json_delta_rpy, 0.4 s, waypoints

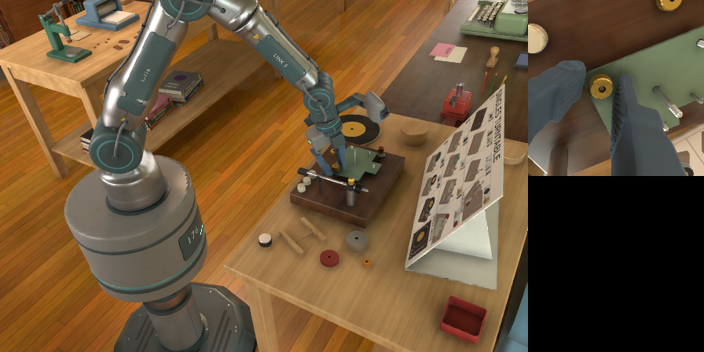R 545 199 73, 19 14 -97, 78 58 23, 29. Base. Camera 663 -803 876, -25 73 -63, 97 24 -10

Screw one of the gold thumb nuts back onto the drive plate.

{"arm": {"position": {"x": -7.6, "y": 4.6, "z": 0.0}, "rotation": {"roll": 0.1, "pitch": -0.1, "yaw": 44.6}}}
